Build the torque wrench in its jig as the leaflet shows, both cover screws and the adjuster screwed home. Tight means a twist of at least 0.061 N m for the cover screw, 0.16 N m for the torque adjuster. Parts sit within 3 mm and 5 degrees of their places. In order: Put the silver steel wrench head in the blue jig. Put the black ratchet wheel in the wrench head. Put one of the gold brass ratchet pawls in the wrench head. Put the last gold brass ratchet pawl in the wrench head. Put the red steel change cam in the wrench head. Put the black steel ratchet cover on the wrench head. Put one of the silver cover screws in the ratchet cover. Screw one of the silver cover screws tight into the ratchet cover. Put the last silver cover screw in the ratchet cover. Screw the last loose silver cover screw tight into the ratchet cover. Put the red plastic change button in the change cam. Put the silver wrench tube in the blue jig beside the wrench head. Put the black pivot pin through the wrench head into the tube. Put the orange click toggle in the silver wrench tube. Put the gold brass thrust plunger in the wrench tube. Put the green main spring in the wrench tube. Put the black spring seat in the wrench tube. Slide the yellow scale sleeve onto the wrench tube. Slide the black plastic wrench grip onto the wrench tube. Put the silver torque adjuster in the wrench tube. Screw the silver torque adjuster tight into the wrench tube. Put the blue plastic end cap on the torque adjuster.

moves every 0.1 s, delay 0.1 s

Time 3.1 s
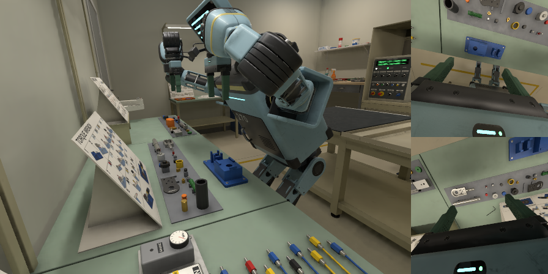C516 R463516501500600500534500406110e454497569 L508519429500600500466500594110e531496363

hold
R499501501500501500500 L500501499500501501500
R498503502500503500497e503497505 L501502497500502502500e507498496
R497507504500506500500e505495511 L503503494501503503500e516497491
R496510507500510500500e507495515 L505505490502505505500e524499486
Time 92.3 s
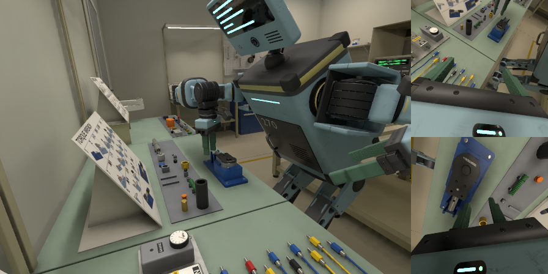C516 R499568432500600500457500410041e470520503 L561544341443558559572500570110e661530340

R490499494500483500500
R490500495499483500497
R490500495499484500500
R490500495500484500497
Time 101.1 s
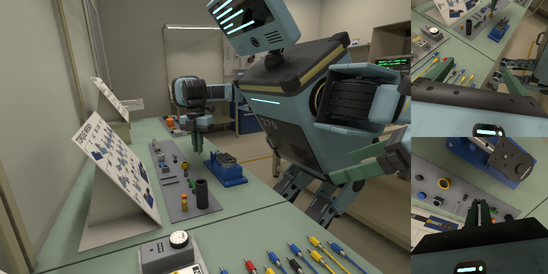C516 R490565429500600499588500453007e470520504 L561544341443558559572500570110e660530340

R526497514
R526500513
R524504510
R520506506e500500498
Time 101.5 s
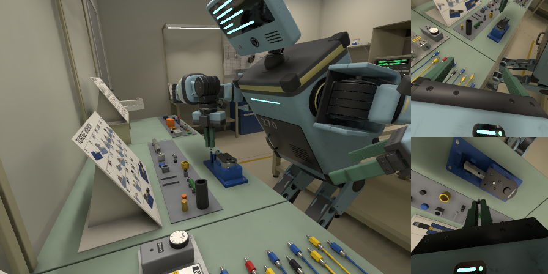C516 R501564436500600499588500453007e469519506 L561544341443558559572500570110e660530340

R512507503
R506506501
R502505500
R500503500
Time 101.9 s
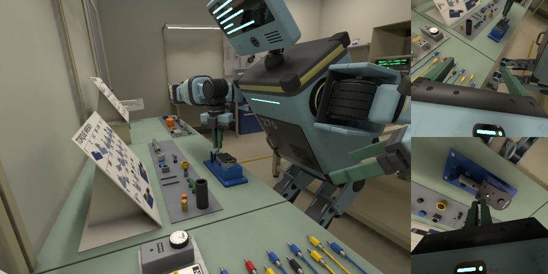C516 R507566438500600500588500453007e469520505 L561544341443558558572500570110e661530340

R500502500
R500502500
hold
hold
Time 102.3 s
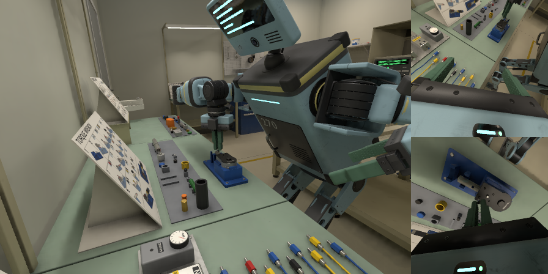C516 R507568438500600500588500453007e469521505 L561544341443558558572500570110e661530340

hold
R501501499
R501502499
R501503500501500500500
R501503500
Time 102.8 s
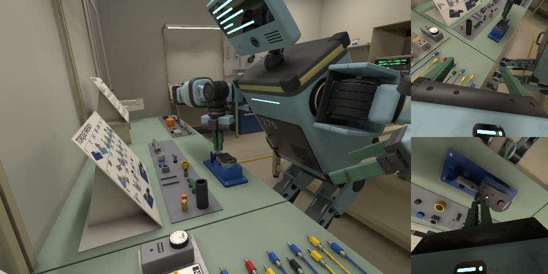C516 R507568438500600500588500453007e469521505 L561544341443558558572500570110e661530340

R500503500
R500503500
hold
hold
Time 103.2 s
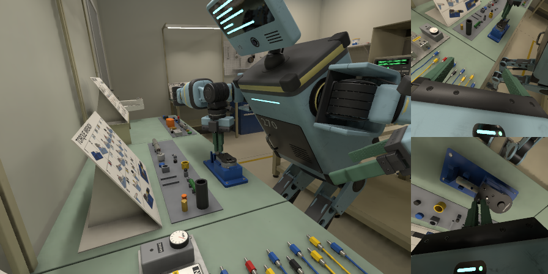C516 R508569438500600500588500453007e469522505 L561544341443558558572500570110e661530340

hold
R499501500501501501500
hold
R499500500500500500500
hold
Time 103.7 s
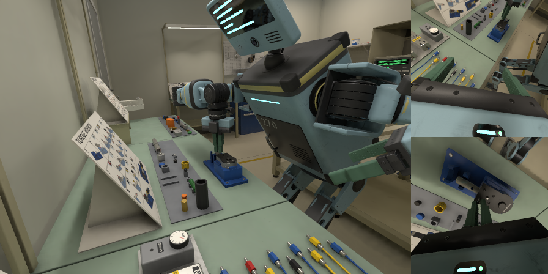C516 R507570438499600501588501452007e469522504 L561544341443558558572500570110e661530340

R500501500
R500502499
R500503500
hold
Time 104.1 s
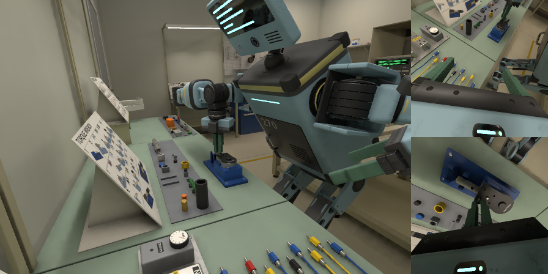C516 R507570438500600501588501453007e469522504 L561544341443558558572500570110e661530340

R499502501
R499502500
R500503500
hold
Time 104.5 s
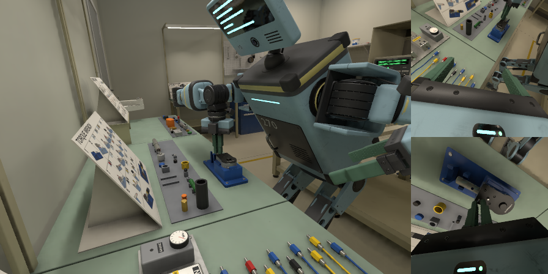C516 R507571438500600501588501453007e469523505 L561544341443558558572500570110e661530340

R501502500
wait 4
R501502500
R502502500
hold
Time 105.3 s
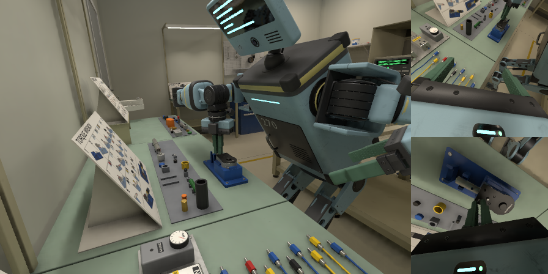C516 R507571438499600501588501453007e469523504 L561544341443558558572500570110e661530340

hold
hold
R500500500
hold
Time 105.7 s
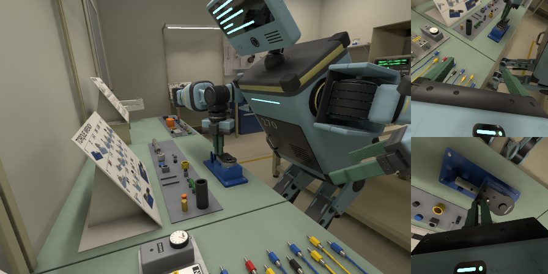C516 R508572438500600501588501453007e470523504 L561544341443558558572500570110e661530340

hold
R500501500
hold
R500501500
R500501499
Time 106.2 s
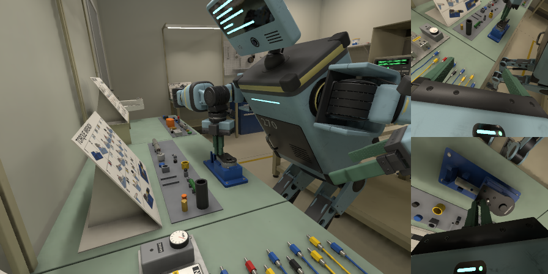C516 R508572438500600501588501453007e470523504 L561544341443558558572500570110e661530340

R500501500
R500502500
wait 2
R499502500500507500500
R499502501500516500500
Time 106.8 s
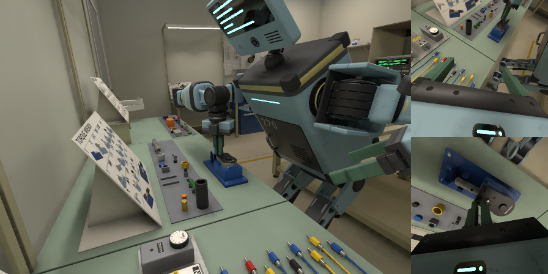C516 R507572438500600501587501452007e469523504 L561544341443558558572500570110e661530340

R498502501500525500500
R498502501500531501500
R499502501500534501500e500498501
R499502501500534500500e500497502
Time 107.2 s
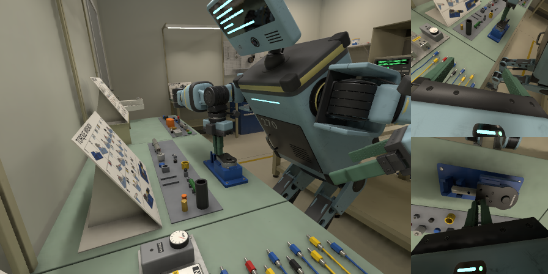C516 R507572438499600501562501421007e469524505 L561544341443558558572500570110e661530340

R499502501500534500500
R499502501500535501500
R499502501500535501500
R499502501499534500500
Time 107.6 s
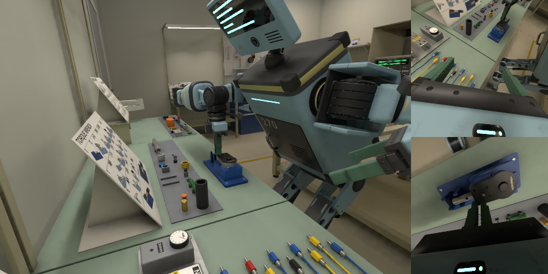C516 R507572439500600501514501401007e469523505 L561544341443558558572500570110e661530340

R500502501499534501500
R500502501500535501500e499497501
R500502501500535500500
R500502501500535500500
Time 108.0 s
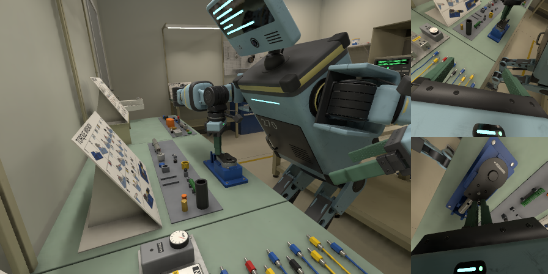C516 R507572440500600501463501407007e469522506 L561544341443558558572500570110e660531340

R501502500500534501500
R501501500500534501500
R501502500500535500500
R501502500499535500500
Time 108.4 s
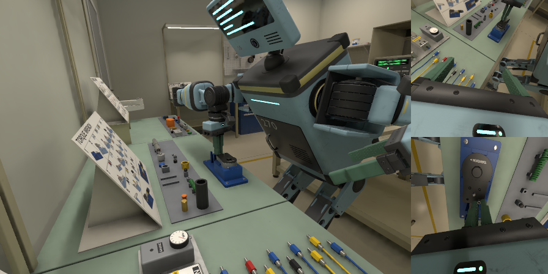C516 R507572440499600501422500438007e469522506 L561544341443558558572500570110e660531340

R501501500499535500500
R501501500500535500500e500497500
R501501500500535501500
R501501500500534501500
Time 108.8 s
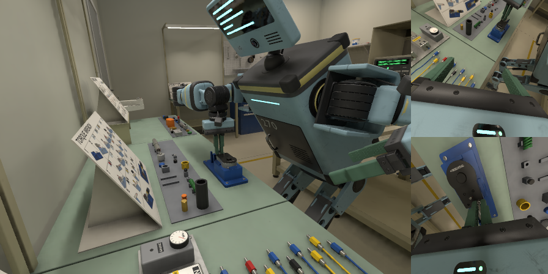C516 R508572441500600501401500486007e469522507 L561544341443558558572500570110e660531340

R500501500500534500500
R500501500500533500500
R500501500500527501500
R500501500500519501500
